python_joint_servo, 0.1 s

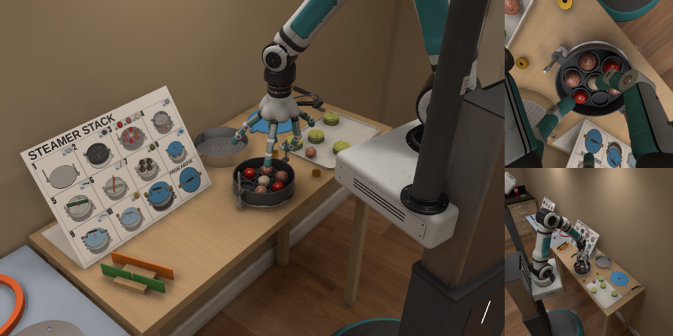R joints -29 13 130 0 36 -66, 403 195 1021, 0 0 -100, -8 100 0, 158, tips 0 -119 127, 25 -8 146, 69 94 130, -67 93 131, -26 -8 147. Torso joints 774. Base. Camera -522 874 1763, 68 -44 -58, -55 -83 -2
arm.servo_j([-0.512, 0.234, 2.271, 0.007, 0.632, -1.146])
arm.gripper.move(0.158)
arm.move_thumb(0.000, -0.119, 0.127)
arm.move_index(0.025, -0.008, 0.146)
arm.move_middle(0.069, 0.094, 0.130)
arm.move_ring(-0.067, 0.093, 0.131)
arm.move_little(-0.026, -0.008, 0.147)
torso.move(0.774)
base.move(0.000, 0.000, 0.000)

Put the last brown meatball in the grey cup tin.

arm.servo_j([-0.427, 0.232, 2.275, 0.004, 0.636, -1.072])
arm.move_middle(0.069, 0.094, 0.129)
arm.move_ring(-0.069, 0.094, 0.130)
